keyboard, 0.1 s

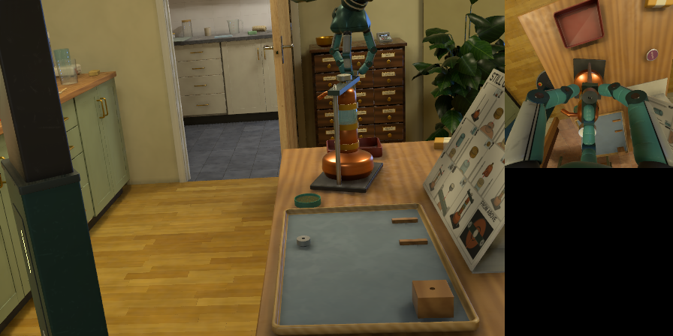R 230 224 1447, 0 100 0, 63 0 -78, 35, tips 0 -26 152, 22 13 153, -22 13 152. Base. Camera 484, -3 30 95, 100 9 0

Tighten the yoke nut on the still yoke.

> x1
